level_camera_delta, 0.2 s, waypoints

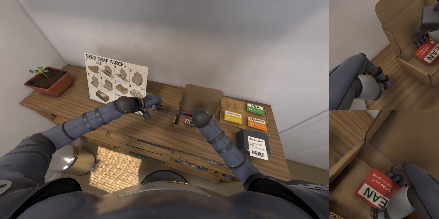R 170 609 334, 4 100 -3, 29 1 96, 56, tips 16 9 125, 21 87 125, 4 74 125, -13 76 122, -28 82 109. L -29 532 360, 29 95 8, -60 25 -76, 0, tips 12 -50 121, 21 -47 124, 5 -53 125, -13 -50 121, -28 -53 109. Base. Head 0 56. Camera 1469, 0 83 56, 100 0 0

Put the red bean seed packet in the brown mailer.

R500519500500501500485t500513499i500495500m500497499r500500500l500499500 L500500500t508471481i498518489m500512493r500500500l500499500 B500500500
